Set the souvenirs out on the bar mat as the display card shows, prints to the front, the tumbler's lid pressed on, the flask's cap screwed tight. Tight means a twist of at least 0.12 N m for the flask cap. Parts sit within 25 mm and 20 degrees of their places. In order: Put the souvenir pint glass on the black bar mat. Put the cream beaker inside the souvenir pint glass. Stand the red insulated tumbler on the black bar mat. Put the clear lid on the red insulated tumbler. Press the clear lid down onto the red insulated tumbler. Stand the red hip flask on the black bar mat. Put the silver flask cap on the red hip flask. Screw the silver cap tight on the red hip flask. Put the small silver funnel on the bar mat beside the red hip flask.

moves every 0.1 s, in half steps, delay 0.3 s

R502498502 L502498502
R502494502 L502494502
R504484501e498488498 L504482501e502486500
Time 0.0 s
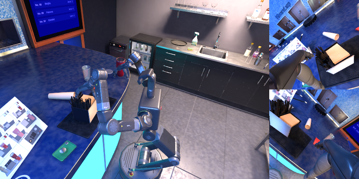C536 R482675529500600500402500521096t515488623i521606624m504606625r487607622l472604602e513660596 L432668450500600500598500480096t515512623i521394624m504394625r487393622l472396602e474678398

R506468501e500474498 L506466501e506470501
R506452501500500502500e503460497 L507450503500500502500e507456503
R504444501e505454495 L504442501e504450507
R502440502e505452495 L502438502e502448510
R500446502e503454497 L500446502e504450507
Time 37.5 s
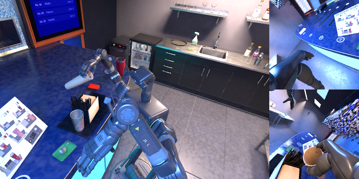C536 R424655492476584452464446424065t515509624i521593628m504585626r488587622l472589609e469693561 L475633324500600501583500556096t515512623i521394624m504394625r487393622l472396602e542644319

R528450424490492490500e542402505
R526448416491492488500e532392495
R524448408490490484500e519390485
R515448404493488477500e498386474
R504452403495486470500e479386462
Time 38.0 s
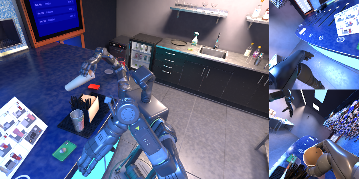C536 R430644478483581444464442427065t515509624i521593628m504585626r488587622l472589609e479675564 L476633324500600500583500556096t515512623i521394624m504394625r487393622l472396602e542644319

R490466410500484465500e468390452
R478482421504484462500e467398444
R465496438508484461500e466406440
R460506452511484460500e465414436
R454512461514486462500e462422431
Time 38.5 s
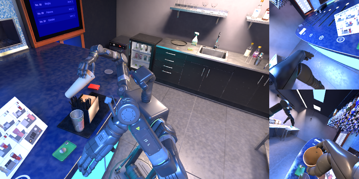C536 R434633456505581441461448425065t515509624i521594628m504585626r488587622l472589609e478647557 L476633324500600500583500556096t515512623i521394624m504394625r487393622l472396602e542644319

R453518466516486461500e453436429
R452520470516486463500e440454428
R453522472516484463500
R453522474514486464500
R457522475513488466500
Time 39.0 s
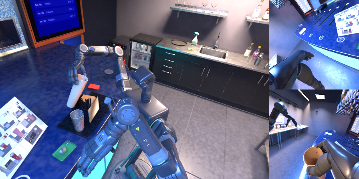C536 R426635445538580452457469415065t515509624i521594628m504585626r488587622l472589609e469627541 L476633323500600500583500556096t515512623i521394624m504394625r487393622l472396602e542644319

R464518477512490473500
R471516482511490477500e448500452
R478510486508494482500e457506465
R486510491507496486500
R493506495505498493500
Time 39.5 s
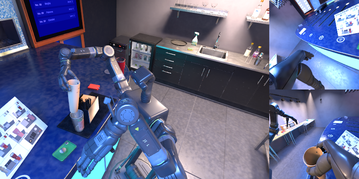C536 R417640439564570467462492408065t515509624i521594628m504585626r488587622l472589609e453622525 L475633323500600500583500556096t515512623i521394624m504394625r487393622l472396602e542644319

R500500498502498498500
R502498502
hold
hold
R502498502500500500500
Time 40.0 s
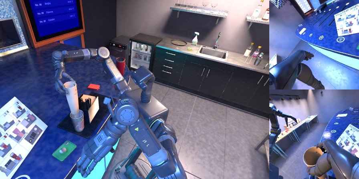C536 R413642437572565474465500406065t515509624i521594628m504585626r488587622l472589609e447623519 L475633323500600501583500556096t515512623i521394624m504394625r487393622l472396602e542644319

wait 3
R503498503
Rt501519499i501501500m499491499
hold
hold
R510532498502500500500t501516498i500498500m501489498
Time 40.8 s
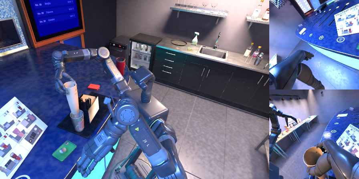C536 R413642437572564474465500406065t515509624i521594628m504585626r488587622l472589609e447623520 L475633323500600501583500556096t515512623i521394624m504394625r487393622l472396602e542644319

R515568494
R514598497502500498500t500516498i500496500m501486498r500499500l500499500
R506604501 L502498502
R502604502t499516499i500497500m500484498r500498500l500498500
R500596502
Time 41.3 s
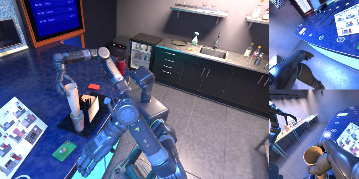C536 R415648437572564474465501406064t516512624i521595627m504587626r488587622l472589609e446624521 L475633323500600501583500556096t515512623i521394624m504394625r487393622l472396602e542644319

R500578502
R500562502t499517498
R502546502
R502536502
R504528501t498517498r500497500
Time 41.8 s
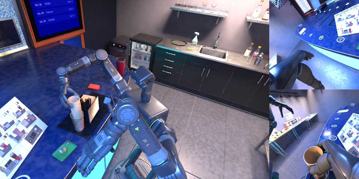C536 R415671437573564474465501406062t516511625i521591627m503587626r488586622l472587609e442631525 L475633323500600501583500556096t515512623i521394624m504394625r487393622l472396602e542644319

R502524500
R502518500e493512504
R502512500
R502506500
hold
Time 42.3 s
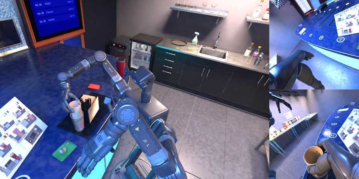C536 R415680437572564474465501406062t515512625i521591627m503587626r488585622l472587609e440634526 L475633323500600501583500556096t515512623i521394624m504394625r487393622l472396602e542644319

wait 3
Rt499509499m501492499r500499500
Rt499500500m500499500r500500501
Rt500499500i500501500m500501500r500501500l500501500
Rt500499500i500502500m500502500r500502500l500502500
R502500500t500499500i500503500m500502500r500503499l501501500
Rt500498500i500503500m500503500r500503500l500503499
Rt499490500i500507499m500506500r500508500l500507498
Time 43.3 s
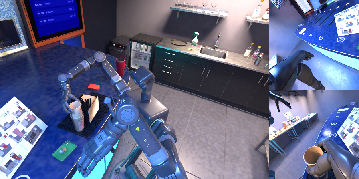C536 R415682437572564474465501406065t516509625i521591627m504588626r488586622l472587609e439635527 L475633323500600501583500556096t515512623i521394624m504394625r487393622l472396602e542644319

Ri500507499l500506498
hold
Ri500500499l500502499
hold
Ri500502499
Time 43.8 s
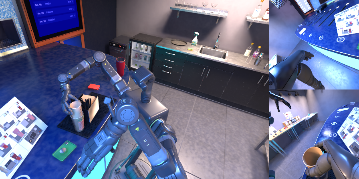C536 R415682437572564474465501406080t515502625i521600626m503594626r487594622l472594607e439635527 L475633323500600501583500556096t515512623i521394624m504394625r487393622l472396602e542644319

Ri500501499
Ri500499499
Ri500499498
hold
hold
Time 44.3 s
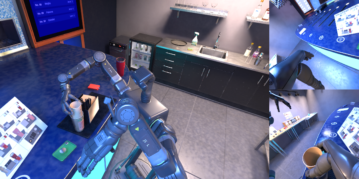C536 R415682437572564474465501406081t515499625i521596627m503595626r487595622l472596606e439635527 L475633323500600501583500556096t515512623i521394624m504394625r487393622l472396602e542644319

hold
Rl500499500
hold
Rl500499501
hold
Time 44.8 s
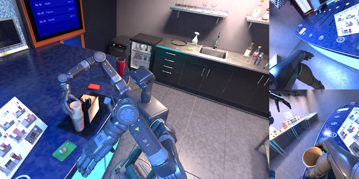C536 R415682437572564474465501406081t515499625i521595625m503595626r487595622l472595607e439635527 L475633323500600501583500556096t515512623i521394624m504394625r487393622l472396602e542644319

R497490503l501499501
R483480506l500501500
R466466512
R453456519
R456444533
R477434551504502501500
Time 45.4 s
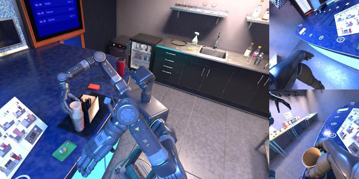C536 R413680438572564474465501406081t515499625i521595625m503595626r487595622l472595607e439635526 L475633323500600501583500556096t515512623i521394624m504394625r487393622l472396602e542644319

R504434573506504501500
R534442593506502499500
R550460601502500498500
R551476599496496499500e555522569
R538488575494496501500e546512549
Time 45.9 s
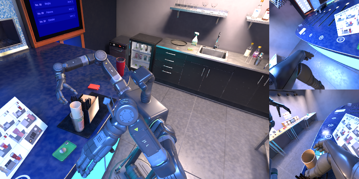C536 R407667449572565474463504407081t515499625i521595625m503595626r487595622l472595607e442632527 L475633323500600501583499556096t515512623i521394624m504394625r487393622l472396602e542644319

R520496541496496501500e526502523
R507498511
hold
hold
hold
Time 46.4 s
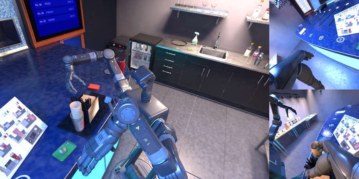C536 R415663467572564473465501406081t515499625i521595625m503595626r487595622l472595607e454635540 L476633324500600500583500556096t515512623i521394624m504394625r487393622l472396602e543644319

hold
B498498496
B491493484
B481485467
B472477451
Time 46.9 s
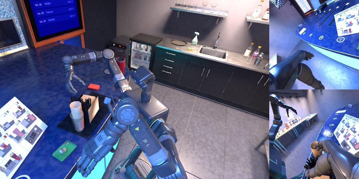C536 R415663466572564474465501406081t515499625i521595625m503595626r487595622l472595607e454635540 L475633323500600501583500556096t515512623i521394624m504394625r487393622l472396602e543644319

B464471438
B460468431
B458467428
B461469433
B466473441
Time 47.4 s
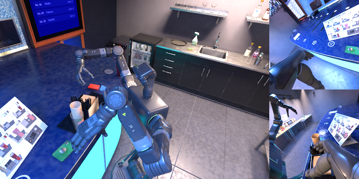C536 R426663498568564464451502413081t515499625i521595625m503595626r487595622l472595607e472635561 L463633347500600501590500543096t515512623i521394624m504394625r487393622l472396602e531644330

B473479453
B483487470
B492493485
B496492488
B492483476
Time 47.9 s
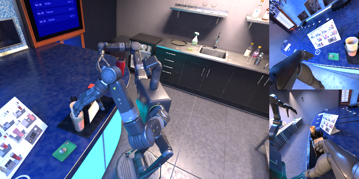C536 R449663540558564450434501425081t515499625i521595625m503595626r487595622l472595607e509634592 L455632385500600500597500523096t515512623i521394624m504394625r487393622l472396602e516644354

B485472458
B479462443
B475456433
B473453428
B473455430
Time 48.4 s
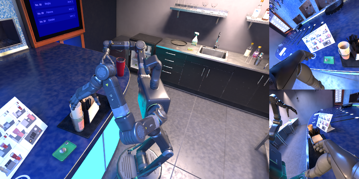C536 R457663554554564445427503431081t515499625i521595625m503595626r487595622l472595607e522635603 L447634399501600502599499514096t515512623i521394624m504394625r487393622l472396602e508644365

B476459437
B481467449
B487476463
B494488481
B498493489
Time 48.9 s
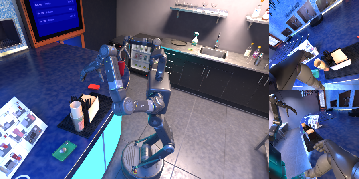C536 R490663600538564433413501451081t515499625i521595625m503595626r487595622l472595607e563635628 L444632452500600500599500489096t515512623i521394624m504394625r487393622l472396602e493644401

B499486481
B497473464
B495461448
B493452437
B492447431
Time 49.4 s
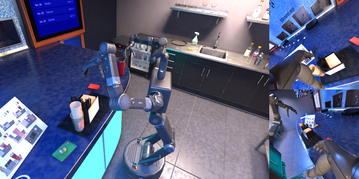C536 R500662609533565431409502458081t515499625i521595625m503595626r487595622l472595607e579634635 L442634465501600501598500481096t515512623i521394624m504394625r487393622l472396602e488644414

B491447431
B492451435
B494458444
B496469458
B497482476
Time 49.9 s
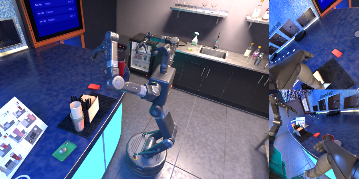C536 R535663648516564425402501480081t515499625i521595625m503595626r487595622l472595607e614635651 L446633521500600499591499459096t515512623i521394624m504394625r487393622l472396602e477643455

hold
hold
hold
hold
hold
